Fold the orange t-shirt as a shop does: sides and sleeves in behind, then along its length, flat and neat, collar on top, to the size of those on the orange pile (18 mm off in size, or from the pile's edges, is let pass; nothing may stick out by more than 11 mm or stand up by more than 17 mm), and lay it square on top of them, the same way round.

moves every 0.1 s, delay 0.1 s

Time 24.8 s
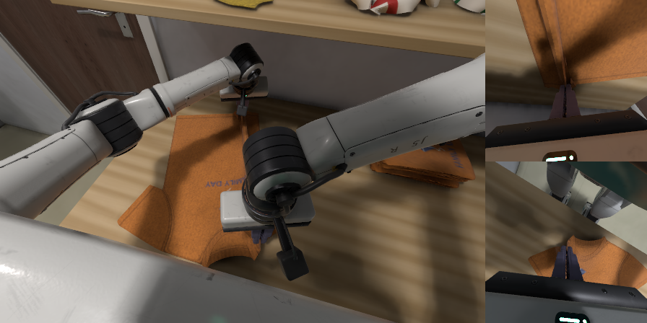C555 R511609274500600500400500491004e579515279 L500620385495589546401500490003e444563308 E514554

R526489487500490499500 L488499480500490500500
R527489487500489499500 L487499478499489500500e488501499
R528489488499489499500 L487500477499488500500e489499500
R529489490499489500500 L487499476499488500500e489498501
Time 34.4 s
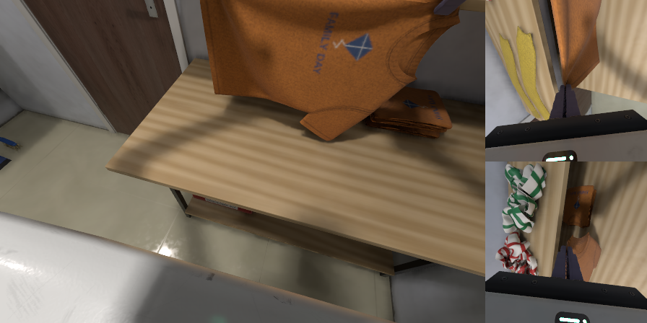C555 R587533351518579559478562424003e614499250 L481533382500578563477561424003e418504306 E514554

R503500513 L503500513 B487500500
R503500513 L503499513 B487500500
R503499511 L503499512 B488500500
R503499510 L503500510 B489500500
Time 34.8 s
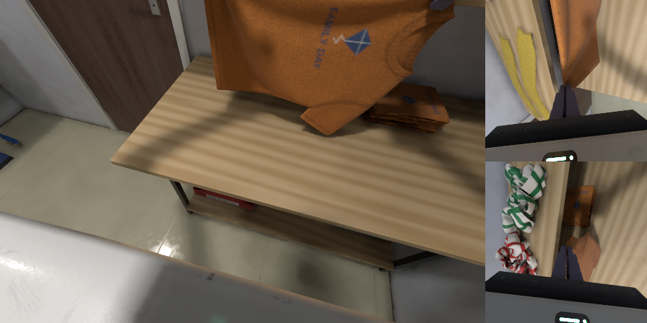C555 R589533357518579559478562424003e611499253 L482533388500578563477561424003e422504307 E514554

R503500510 L503500510 B490500500
R503501510 L502500510 B490500500
R502500508 L502500508 B491500500
R501499507 L502500507 B492500500
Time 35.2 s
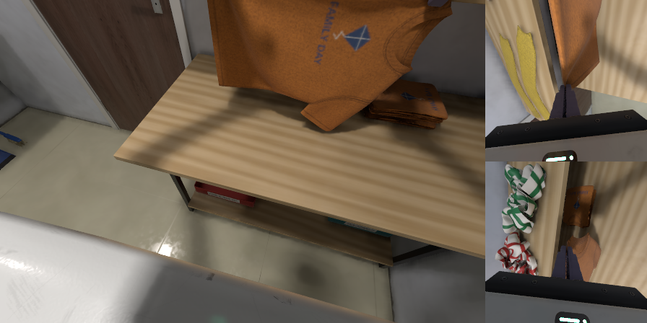C555 R590533361518579559478562424003e609500256 L483533392500578563477561424003e426505308 E514554

R502499507 L501500507 B493500500
R502500506 L501500506 B494500500
R501500505 L502499504 B495500500
R501500504 L502499503 B496500500
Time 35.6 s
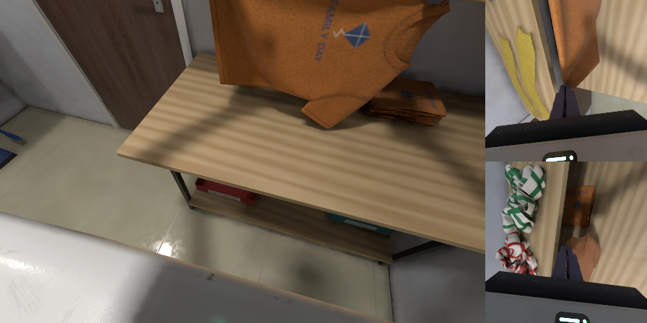C555 R591533364518579559478562425003e608500257 L484533395500578563477561424003e428505308 E514554

R501500503 L501500503
B499500500
L500500502
hold
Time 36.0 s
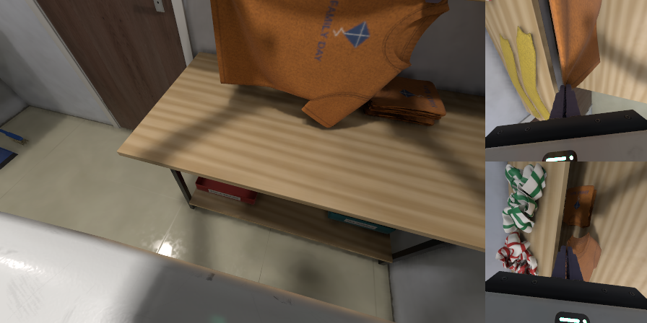C555 R591533365518579559478562425003e607500258 L485533396500578563477561424003e429505308 E514554

hold
hold
R500500500
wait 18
R499502492 L498502492
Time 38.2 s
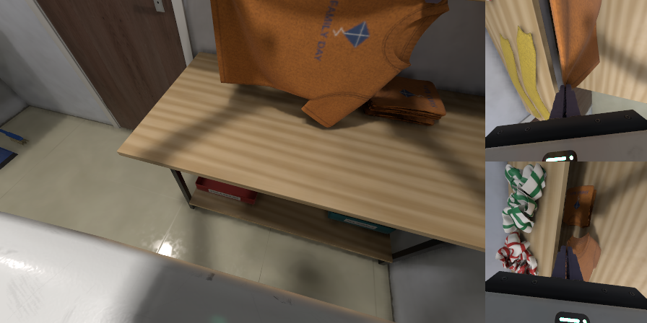C555 R591533365518578559478562425003e607500258 L485533396500578563477561424003e430505308 E514554

R497505485 L496505485
R496506482500500500500 L495506483
R496509483 L496509484
R497513486 L496513486
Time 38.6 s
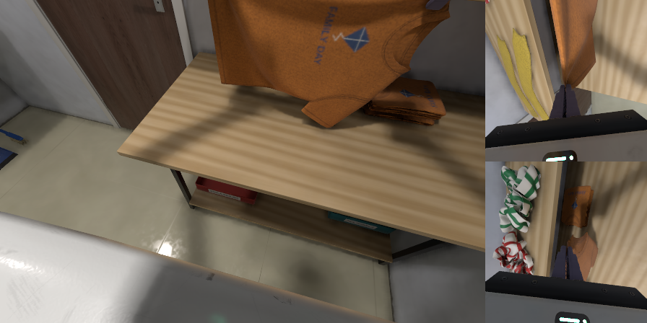C555 R590535360518578560478562425003e611500254 L483535391501577563477562425003e424506307 E514554

R497516488 L497515488
R497519489 L497518489
R497522490 L498522490
R498523492 L498524492
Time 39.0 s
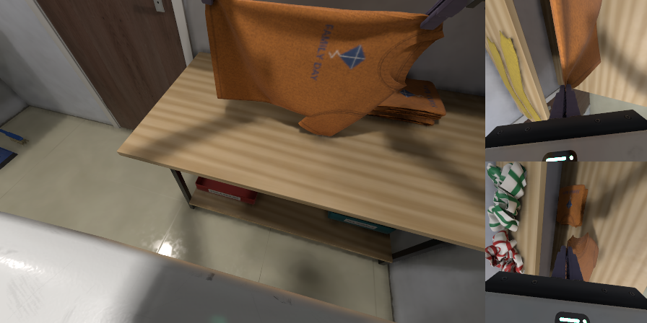C555 R588542354518578559478562425003e615503251 L482541386500578563477562425003e419508307 E514554

R498523493 L498523493
R498523494 L498524493
R499524494 L498524494
R499524495 L499524495
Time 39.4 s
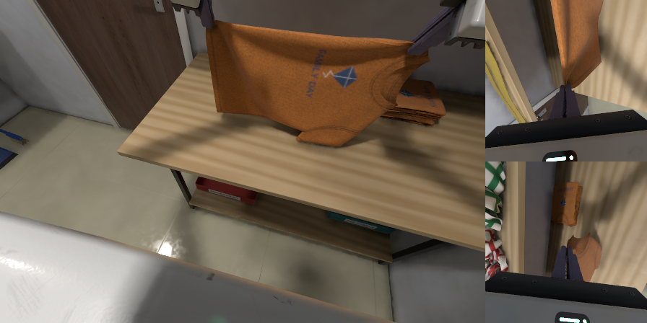C555 R587552351518579559478562425003e618507249 L481552382500578563477561424003e414513307 E514554

R499524495 L499523496
R499522496e503506499 L499523497
R499520498e502504499 L499521497
R499513499 L500513498
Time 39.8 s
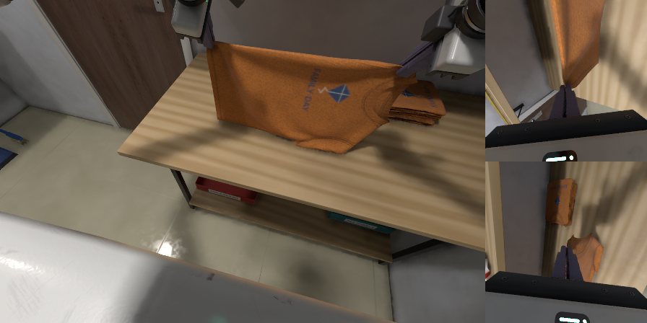C555 R587562349518579559478562425003e620510248 L481562380500578563477561424003e412517307 E514554

hold
L500499500
hold
hold
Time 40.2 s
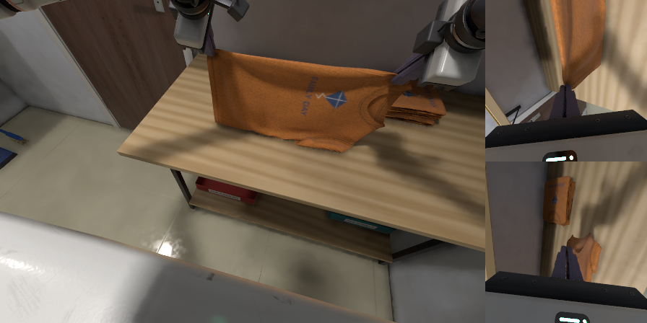C555 R587566349518579559478562424003e620511248 L480566380500578563477561424003e412518307 E514554

hold
hold
hold
hold
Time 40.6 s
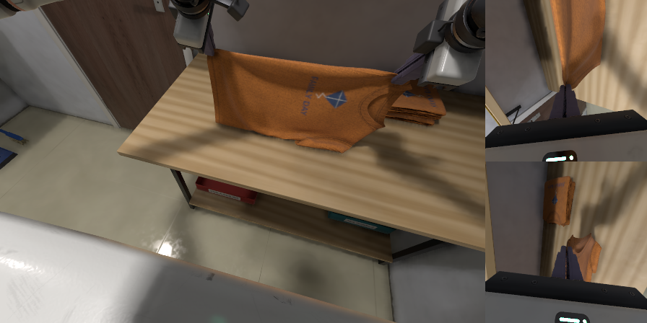C555 R587565349518579559478562424003e620511248 L480565380500578563477561424003e412518307 E514554

hold
hold
hold
hold
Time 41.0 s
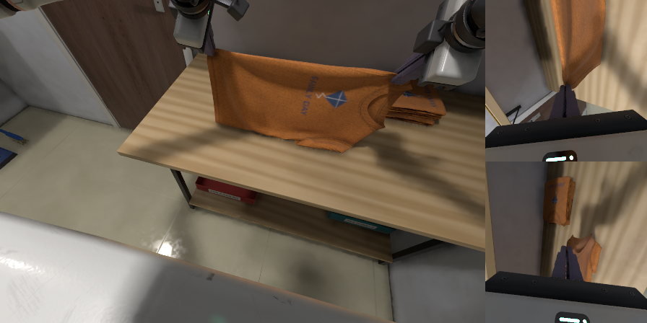C555 R587565349518579559478562425003e620511248 L480565380500578563477561424003e412518307 E514554

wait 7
R501493499502500500500 L500493500503500499500
R501486498505500499500 L499486499506500498500
R500481497508500498500 L499481497508499497500
R500480497509500497500 L499479497509499497500
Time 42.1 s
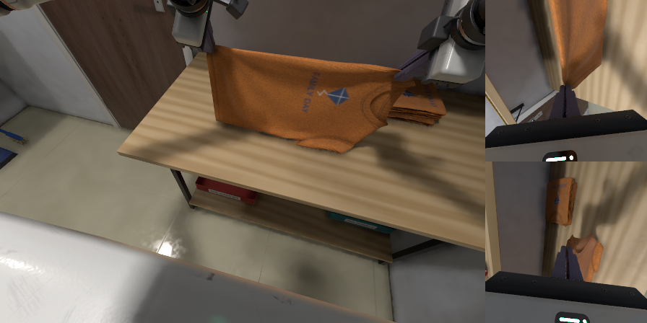C555 R587563348518577562478564427003e621510247 L480563380502575566478565427003e410518306 E514554

R500477498510500497500 L499478498509500497500
R500475498511501497500 L499476498510500497500
R499474497511501497500 L499474497512500497500e490493493
R499474497512500496500 L499474498512500497500
